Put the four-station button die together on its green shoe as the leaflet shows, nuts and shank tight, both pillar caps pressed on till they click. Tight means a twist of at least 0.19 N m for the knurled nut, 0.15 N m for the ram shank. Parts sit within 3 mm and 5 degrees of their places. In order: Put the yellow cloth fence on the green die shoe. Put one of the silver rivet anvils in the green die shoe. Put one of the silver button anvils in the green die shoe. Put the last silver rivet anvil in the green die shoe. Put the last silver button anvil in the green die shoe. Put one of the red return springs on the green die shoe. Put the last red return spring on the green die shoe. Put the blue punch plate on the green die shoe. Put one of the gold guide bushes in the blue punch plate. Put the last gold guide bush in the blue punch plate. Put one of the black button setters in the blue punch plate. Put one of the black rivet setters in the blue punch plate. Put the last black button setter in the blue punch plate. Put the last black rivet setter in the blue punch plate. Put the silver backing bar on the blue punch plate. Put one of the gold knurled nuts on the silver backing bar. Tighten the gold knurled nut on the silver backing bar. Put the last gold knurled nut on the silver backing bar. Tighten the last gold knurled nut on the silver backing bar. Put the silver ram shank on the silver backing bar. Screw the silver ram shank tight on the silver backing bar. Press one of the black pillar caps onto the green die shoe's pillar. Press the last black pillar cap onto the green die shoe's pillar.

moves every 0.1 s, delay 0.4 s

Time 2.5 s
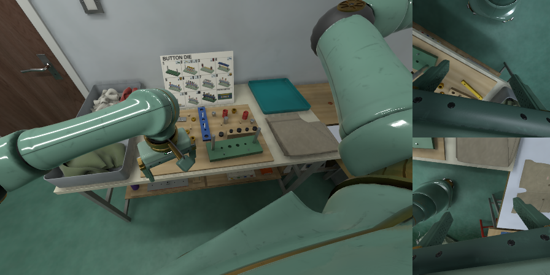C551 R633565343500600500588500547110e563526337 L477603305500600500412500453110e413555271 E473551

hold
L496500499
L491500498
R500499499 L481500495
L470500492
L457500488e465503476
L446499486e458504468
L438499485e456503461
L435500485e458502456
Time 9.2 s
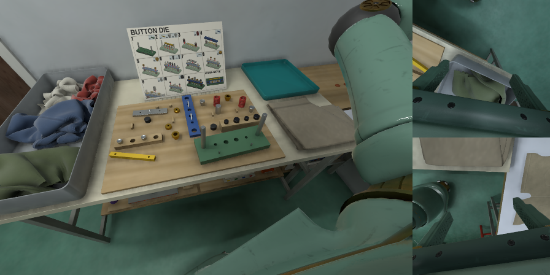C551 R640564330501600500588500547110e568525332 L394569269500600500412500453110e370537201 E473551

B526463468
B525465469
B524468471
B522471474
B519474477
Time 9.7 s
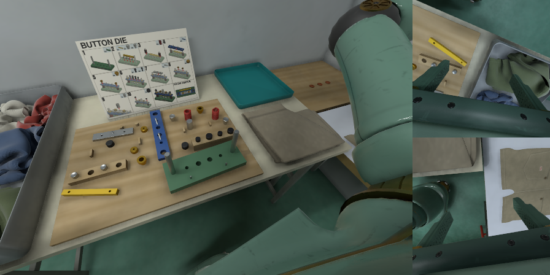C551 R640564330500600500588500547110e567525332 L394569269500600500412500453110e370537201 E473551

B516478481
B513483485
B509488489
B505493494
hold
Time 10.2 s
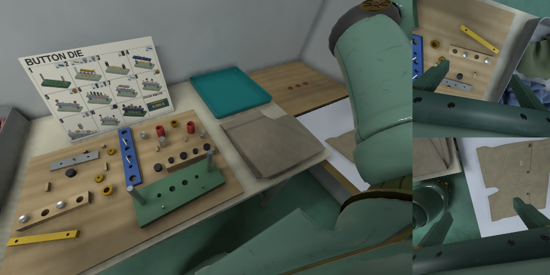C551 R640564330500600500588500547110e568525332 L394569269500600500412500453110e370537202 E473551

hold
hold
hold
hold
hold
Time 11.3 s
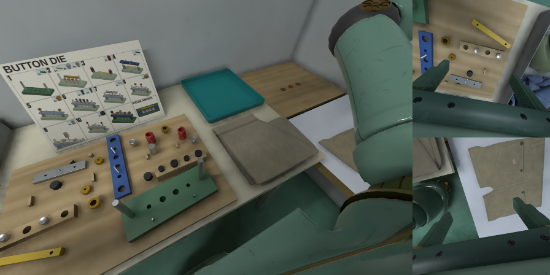C551 R640564330500600500588500547110e570525333 L394569269500600500412500453110e371537205 E473551

E581499
hold
hold
hold
hold
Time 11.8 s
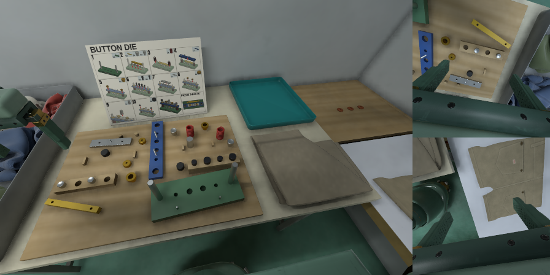C550 R666564277500600500599500514110e600525304 L414569304500600500401500486110e369537251 E493550

hold
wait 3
R500498499499499500500
R500495499498497499500
R500491499496495498500e497504503
R500487499493492498500e496507504
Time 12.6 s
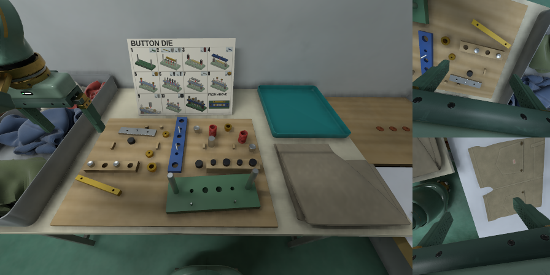C550 R670564256500600500600500501110e609525290 L423569314500600500400500498110e373537267 E500550

R499482499490489497500e494508506
R498478499488487497500e492509507
R497474501485485497500e491511508
R496470504483482497500e488512509
R494467508480480498500e488515509
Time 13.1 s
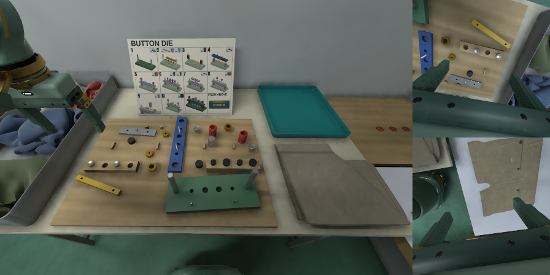C550 R670560255503600492599498511110e608527292 L423570314500600500400500498110e373537267 E500550

R491463512477479498500e485519510
R487462517475478499500e484520510
R482460523473476500500e483522510
R477460529470476502500e481525509
R471462536467476503500e479528508
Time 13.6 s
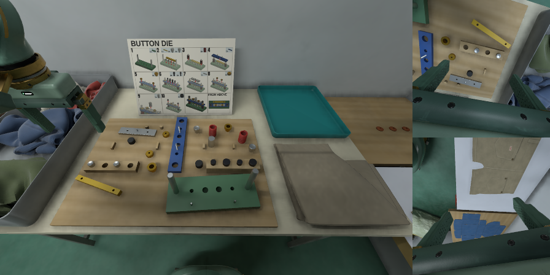C550 R668545258516592465591500542110e602532296 L423570314500600500400500498110e373537267 E500550

R464466543464477504500e477531506
R457471549462478504500e475534505
R449477553461479505500e473535502
R441485556459480506500e472537499
R432494557457483506500e470539496
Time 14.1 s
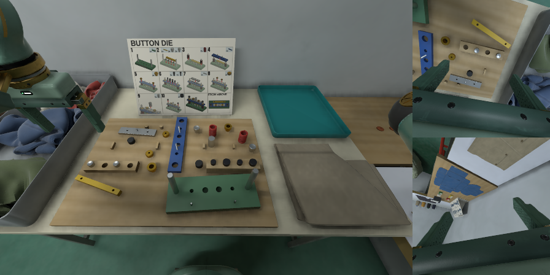C550 R655524273538564433565533569110e593544301 L423569314500600500400500498110e373537267 E500550

R422496551453492503500e471538493
R418487535455509496500e479527493
R419477521461524488500e489514495
R418475519467532482500e496507497
R409482528470535476500e498506497
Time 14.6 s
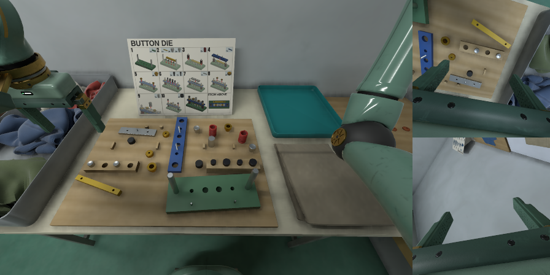C550 R624516301562511422539582542110e578563301 L423569314500600500400500498110e373537267 E500550

R391494539472534468500e502506497
R390502533480526461500e512502497
R410501509491513458500e526494497
R432498488496503459500e538488496
R442503481495499460500e542486494
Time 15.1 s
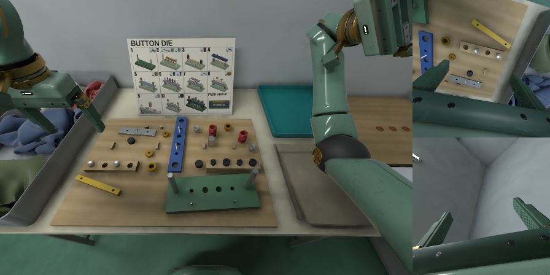C550 R578507316514445418562570464110e572572298 L423569314500600500400500498110e373537267 E500550

R446515482492499461500e542486492
R451526484488499463500e542485489
R458535486484500464500e541485486
R464543486484501466500e538484485
R464550482498505470500e529476492
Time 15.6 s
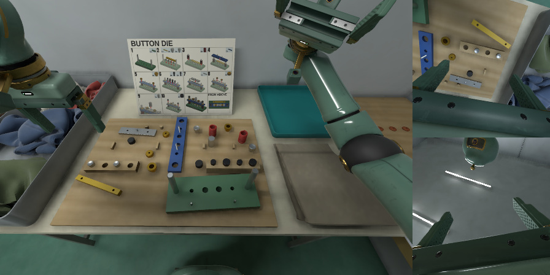C550 R537509316460444427584509447110e584569297 L423570314500600500400500498110e373537267 E500550

R463555478526507477500e514465503
R470556480549504483500e502457511
R481556488558498487500e496453513
R495555499557492488500e495453510
R507550510553488488500e494455507
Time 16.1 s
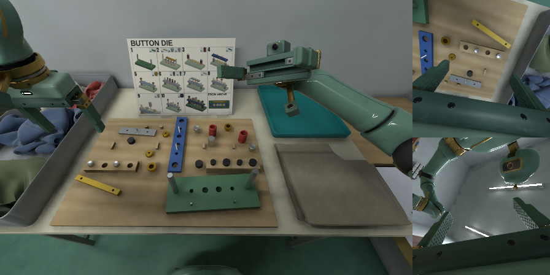C550 R515530307431467435572455446110e602561292 L423569314500600500400500498110e373537267 E500550

R516544519549485488500e496458503
R523536525545483487500e495458501
R528527529541482486500e497463498
R531519531536482486500e497465496
R533512532531483485500e497468495
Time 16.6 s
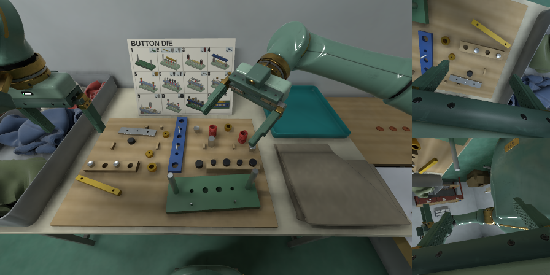C550 R510559306440548437575506434110e601539297 L423570314500600500400500498110e373537267 E500550

R533505531527484485500e496471495
R531500529523485486500e497475494
R528497525519486487500
R524495521515489489500
R519494517512491490500
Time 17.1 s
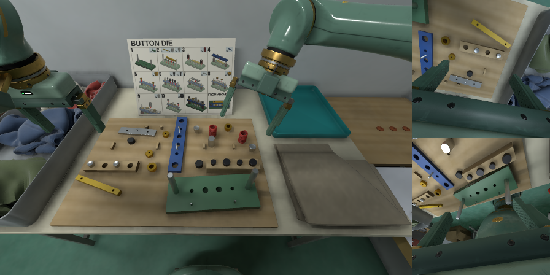C550 R526571322473592470594519472110e599520296 L423569314500600500400500498110e373537267 E500550

R515494514509493492500
R511495509506495494500
R506497504503498497500
R503498501
hold
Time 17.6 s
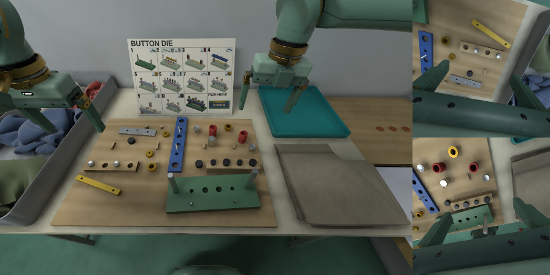C550 R539569334496600496600504497110e598510293 L423570314500600500400500498110e373537267 E500550

hold
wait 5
R500503499500499500500 L499499498500505500500
R500509499500499500460 L498500497500512500460
R501525499500499500460 L497504495500522500460
R501540500501498500460 L496510492500532500460
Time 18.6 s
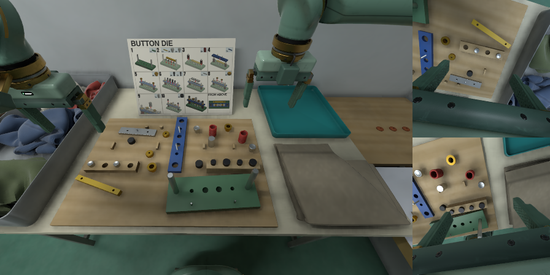C550 R541568336500600499600500500110e598508292 L423570314500600500400500498110e373537267 E500550

R500549500500497500464 L495523490500543500460e494515488
R499549499500496500500 L494536488500550500500
R499545499500496500500 L494546486500553500500
R501539499501496500500 L494549485500553500500
R502532499501496500500 L493546486500553500500
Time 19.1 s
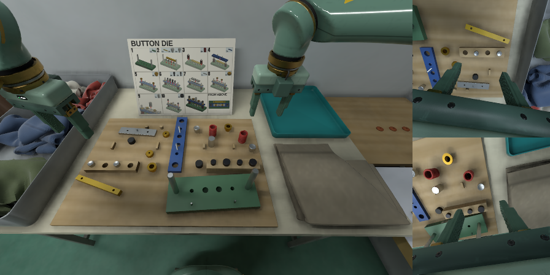C550 R541578336500600500600500502065e599513294 L422572312500600500404500529058e372539265 E500550

R502526500 L492539487500552500500
R500517500500498500500 L493532488501547500500
R500509500 L494525490501540500500
R500503499 L496516493500528500500
L499508495500517500500
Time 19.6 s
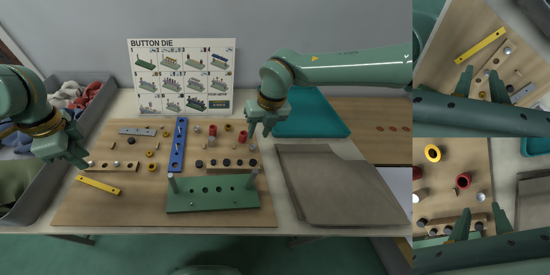C550 R541601336500600500600500509038e599525297 L419594305500600499467500594030e369552255 E500550

L500503497500508500500
hold
hold
hold
L500503500
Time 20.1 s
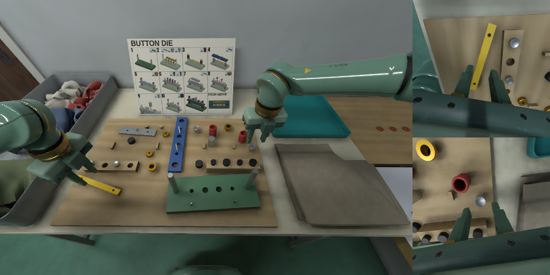C550 R542606336500600500599500511038e598528298 L416606301500600500528500596030e367555248 E500550

L501507500
L500515499
L499521499e502511496
L499523499e503513496
L501519500
L501514500
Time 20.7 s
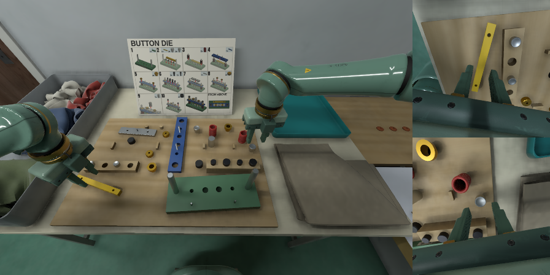C550 R541606336500600500599500511038e598528298 L416608301500600500530500595030e367556248 E500550

L501509500
L500505500
L501502500501500500470
hold
hold
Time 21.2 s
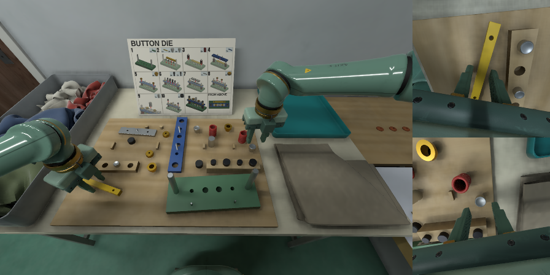C550 R542606336500600500599500511038e598528298 L416618301500600500530500595030e369561246 E500550

hold
L500499500
L500495499
L502489498
L511479496500499500500
L523471493499498500500
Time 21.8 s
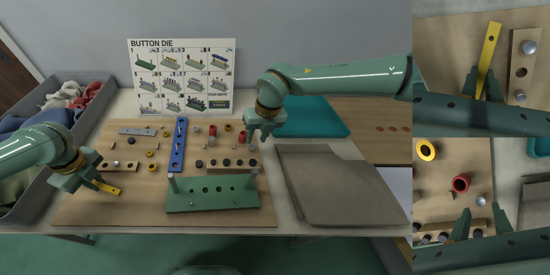C550 R542606336500600500599500511038e598528298 L417620301500600500530500595015e369562246 E500550

L541461491499495500500
L557454490499493500500
L565451489500493500500
L567450488500492500500
L569450487499492500500
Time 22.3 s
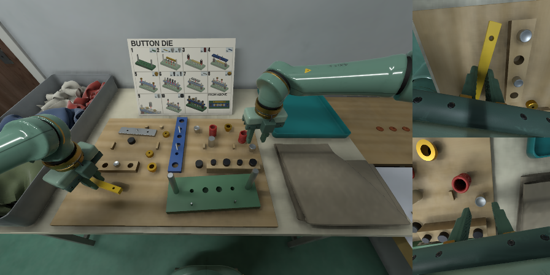C550 R542606336500600500599500511038e598528298 L421612299500600501529500596015e369560249 E500550

L571453486499492499500
L571466487499492499500e565463555
L570482488499492499500e569477543
L569502489499491499500e571494533
L568518490500491499500e570509523
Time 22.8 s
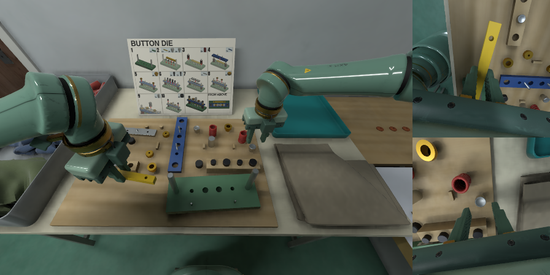C550 R542606336501600500599499511038e598528298 L454587294499600501515499599015e386551281 E500550

L562533491500493499500e563526513
L554542492501494499500e552536505
L536544493501496498500e534540498
L520540494500498498500e516538494
L507533497500499499500e503532492
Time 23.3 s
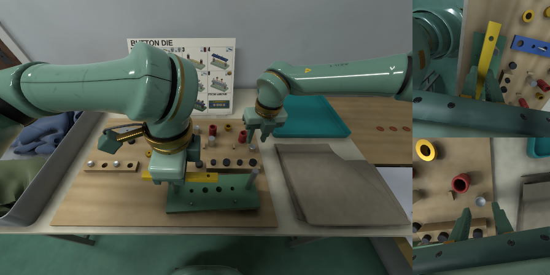C550 R541606336500600500599500511038e598528298 L490581289499600500500500600015e421540303 E500550

L501527499
L499518500
L499510499
L500504499
L500501499
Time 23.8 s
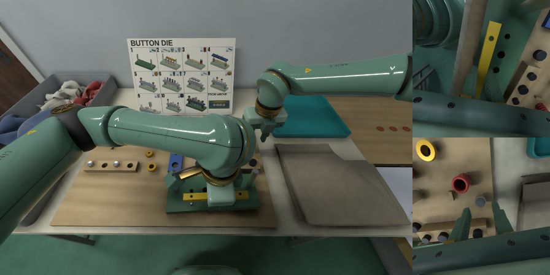C550 R542606336500600500599500511038e598528298 L506602286499600500493500600015e437558303 E500550

hold
hold
L499502500
L498505500
L498506500
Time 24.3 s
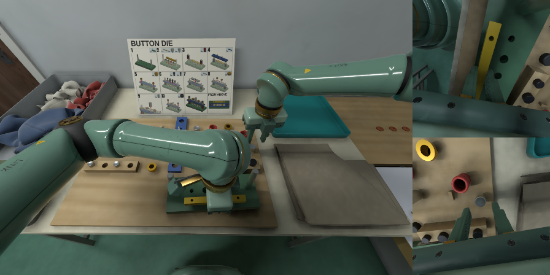C550 R541606336500600500599500511038e598528298 L506608286500600500493500600015e436563301 E500550

L498505500
L499504500
L499503499
L500503499
L500503500
L500502500
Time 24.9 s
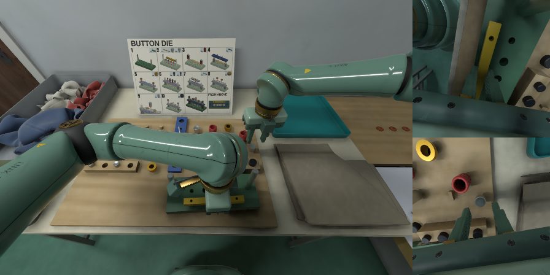C550 R541606336500600500599500511038e598528298 L505610287500600500493500600015e435565300 E500550

hold
hold
L500501500
L500503500
L500504500
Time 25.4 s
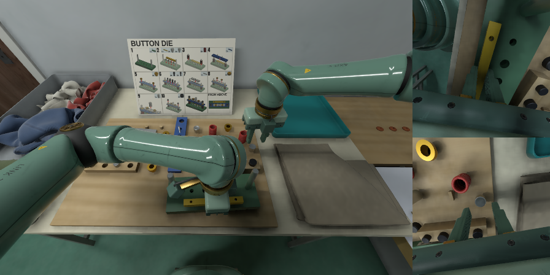C550 R541606336500600500599500511038e598528298 L505612287499600500493500600015e435566300 E500550

L500504499
L499503500
L499501500500500500515
L499500500500500500511
hold
hold
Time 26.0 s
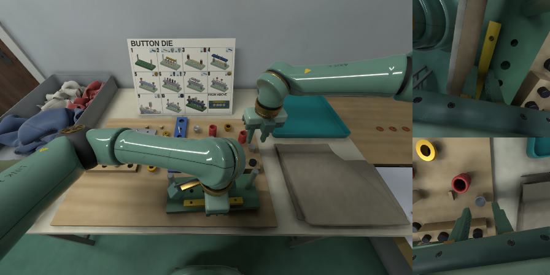C550 R541606336500600500599500511038e598528298 L505613287499600500493500600015e435568299 E500550

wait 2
L500499499
L500495499
L500489500
L499480501e500487506
L495473502500500500506
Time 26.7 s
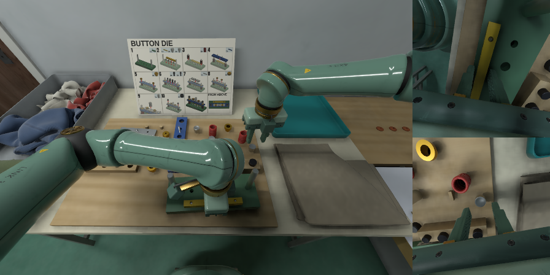C550 R541606336500600500599500511038e598528298 L505614287500600500493500600026e434568299 E500550

L484465507
L471458512
L456454516500499500500e455463500
L445455520e443466492
L439465523e438476483
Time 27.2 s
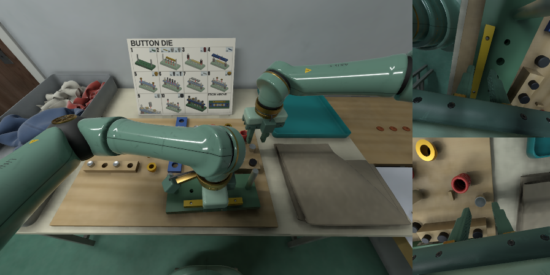C550 R541606336500600500599500511038e598528298 L503604287500600500493500600032e434562301 E500550

L437478524e439488475
L438492525e444500469
L438505524e449509465
L437520524e454521460
L435532525e460529456
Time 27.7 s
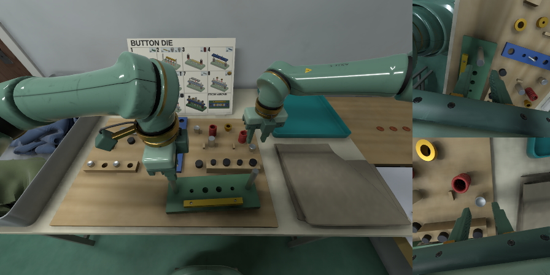C550 R542606336500600500599500511038e598528298 L478583297501600501493499600032e410545299 E500550

L438538525e469529458
L443539523e478525463
L453534519e486520472
L464527513
L479519507
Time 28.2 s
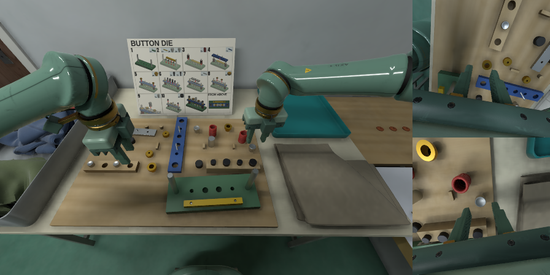C550 R542606336500600500599500511038e598528298 L445591310501600500493500600032e384552279 E500550

L490511502
L497505500
hold
hold
L500500499
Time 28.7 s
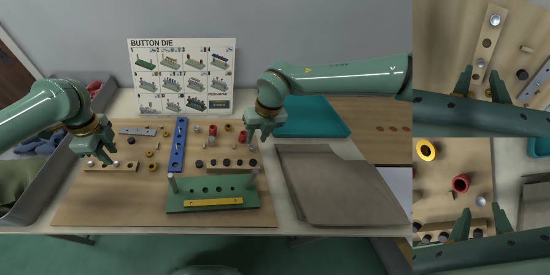C550 R542606336500600500599500511038e598528298 L427605317500600500493500600032e377561266 E500550

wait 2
L500505499
L501511498
L501516498
L500516499
L500513500
